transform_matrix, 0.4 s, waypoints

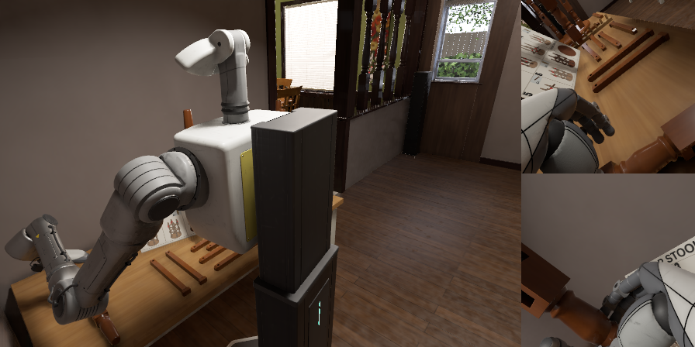R 493 -227 932, 1 100 0, 100 -1 0, 31, tips 14 25 134, 25 71 135, 7 72 135, -11 74 131. L 604 242 680, 0 0 -100, 17 98 0, 59, tips 12 -13 134, 25 -88 135, 6 -88 135, -11 -89 131. Base. Camera -409 541 1411, 55 -74 -39, -82 -58 -4
right matrix: 0.000 1.000 0.005 0.493 0.000 -0.005 1.000 -0.227 1.000 0.000 0.000 0.932; gripper: 0.031; thumb: 0.014 0.025 0.134; index: 0.025 0.071 0.135; middle: 0.007 0.072 0.135; ring: -0.011 0.074 0.131
left matrix: -0.985 0.175 -0.002 0.604 0.175 0.985 0.003 0.242 0.002 0.002 -1.000 0.680; gripper: 0.059; thumb: 0.012 -0.013 0.134; index: 0.025 -0.088 0.135; middle: 0.006 -0.088 0.135; ring: -0.011 -0.089 0.131
base: 0.000 0.000 0.000

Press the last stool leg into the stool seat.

right matrix: 0.000 1.000 0.005 0.493 -0.001 -0.005 1.000 -0.227 1.000 0.000 0.001 0.933; gripper: 0.016; thumb: 0.010 0.054 0.125; index: 0.023 0.057 0.131; middle: 0.006 0.064 0.133; ring: -0.011 0.068 0.130
left matrix: -0.985 0.171 -0.002 0.604 0.171 0.985 0.003 0.242 0.002 0.003 -1.000 0.675; thumb: 0.012 -0.012 0.133
